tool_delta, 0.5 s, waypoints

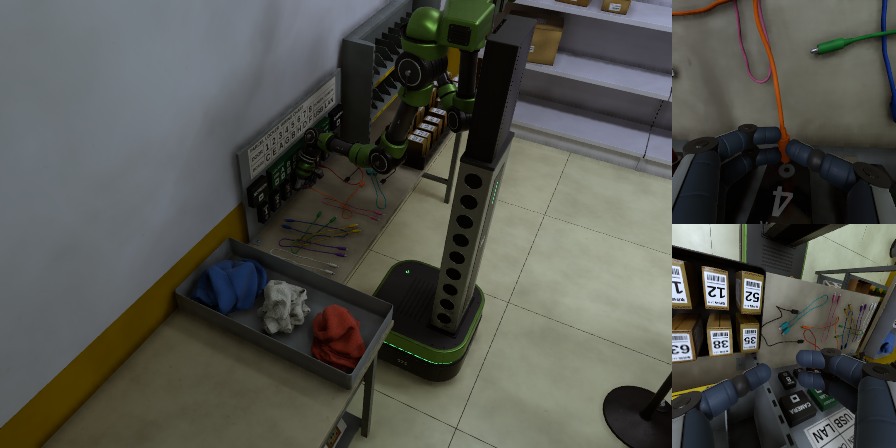R 323 1176 2114, -31 88 -36, -21 -43 -88, 24, tips 0 -21 129, 12 20 131, -12 20 131. L -109 1416 1802, 1 98 18, -62 15 -77, 3, tips 0 10 128, 12 -11 131, -12 -9 132. Base. Camera 1490, 1 67 74, 100 -1 0

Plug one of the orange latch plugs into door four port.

R500500500500500500499t500500500i500500500m500500500 L486502500500500500497t500494497i500508495m500508495 B500500500
